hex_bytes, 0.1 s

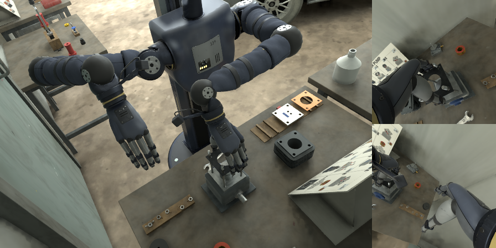R -200 560 444, 0 100 0, 52 0 -85, 96, tips 15 -12 123, 21 106 124, 4 106 125, -13 107 122, -28 104 102. L 3 711 478, -3 100 1, -54 -3 84, 81, tips 15 4 124, 21 -94 125, 4 -91 125, -13 -95 121, -28 -89 109. Base. Camera 894, -12 74 66, 99 16 0

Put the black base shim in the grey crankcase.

8008008008008008000008008008008008008008008008008008008008008008008008058238008008004EA800800800800800800800800800800800800800800800800800800
